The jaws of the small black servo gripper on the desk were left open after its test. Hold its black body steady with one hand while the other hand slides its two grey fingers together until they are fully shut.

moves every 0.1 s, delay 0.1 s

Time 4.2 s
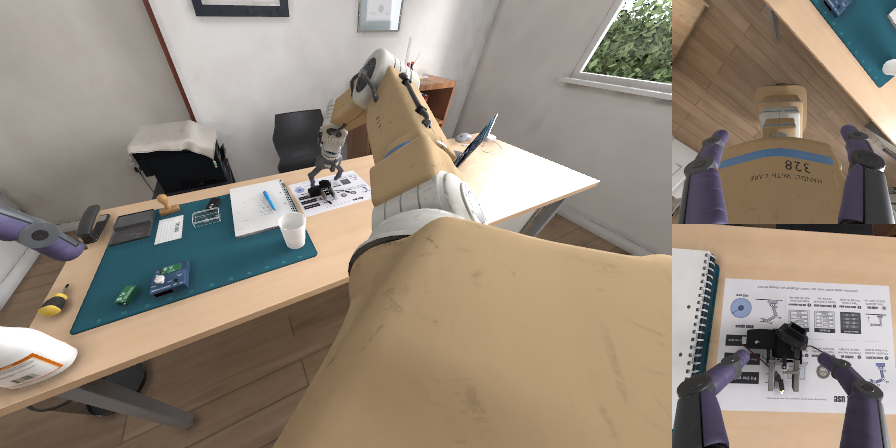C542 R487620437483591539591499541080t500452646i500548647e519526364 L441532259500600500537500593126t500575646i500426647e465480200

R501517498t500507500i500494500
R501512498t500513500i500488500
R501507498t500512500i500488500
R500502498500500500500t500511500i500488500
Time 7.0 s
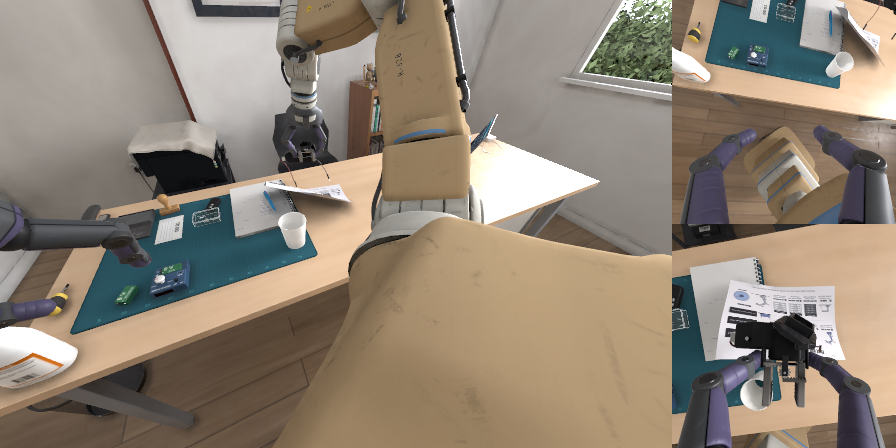C542 R472574402492597523598504518045t500470646i500531646e519494348 L438549281492588546585483549067t500542646i500459646e443481189

R477501444491508499500e489502501 L498511511511514506500
R477501444491508499500e486499498 L499511512510514505500e486507500
R478502445492508499500 L498511512510514505500
R477502444492508499500 L497511512511514506500
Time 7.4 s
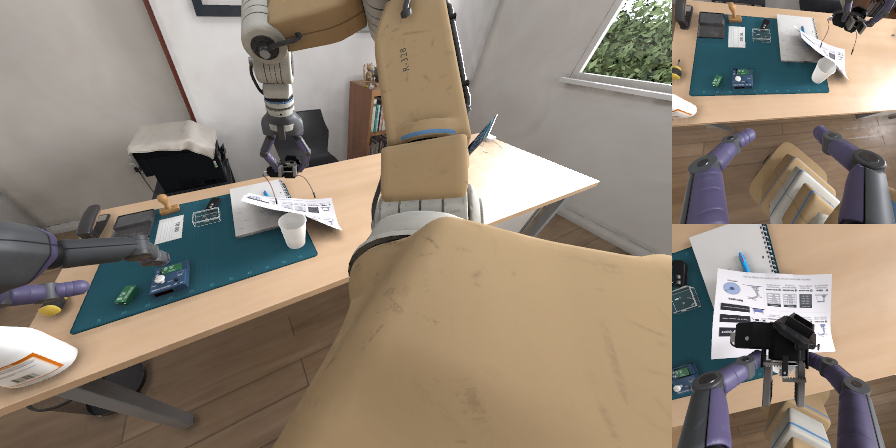C542 R463575380496599514600504506045t500470646i500531646e515494347 L437554287496580560595484528067t500542646i500459646e437484189

R477502445491508500500 L497511512511514505500
R477502444492508500500e481505501 L498512513510514505500
R478502445492508500500e480506501 L498511513510513505500
R478502445492508500500e478505498 L498511513509512505500
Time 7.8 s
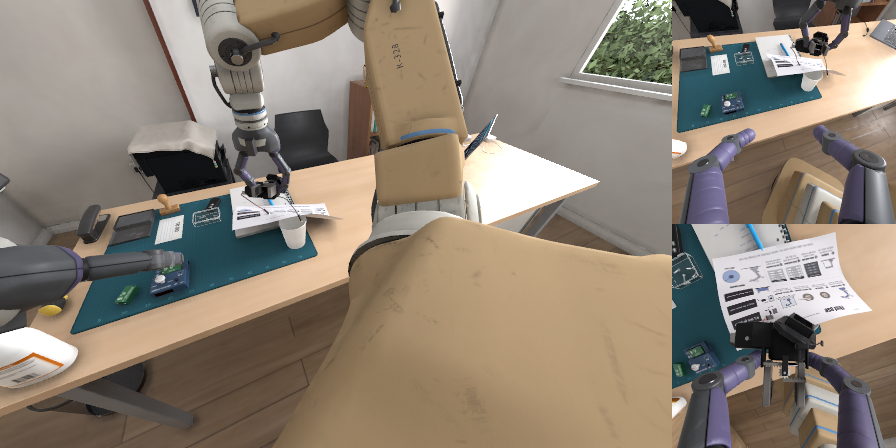C542 R454576359497600505600503495045t500470646i500531646e509494346 L437559293503571571599489506067t500542646i500459646e430489191

R478501446493507500500e477503496 L498510511508511504500
R480501449494506499500e476507498 L498510510508509504500
R482501455494505500500e477508498 L499509510507508503500
R485502461495504500500 L499508509506507503500
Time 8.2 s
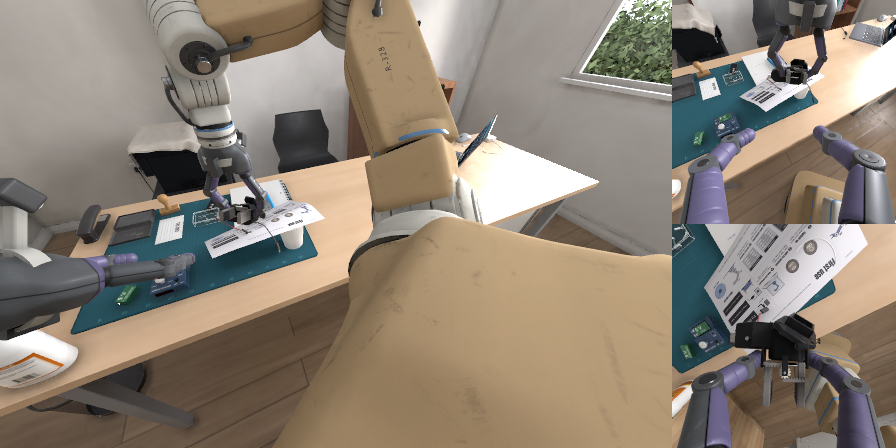C542 R444578336498600496599501484045t500470646i500531646e500496345 L436564299511562578599496490067t500542646i500459646e425496193

R487500466496503500500 L499506508505507502500
R490500472497502500500 L499505506504506502500
R493499479497502500500e488505499 L499504505503504502500
R496499486e491507502 L500503504502502501500
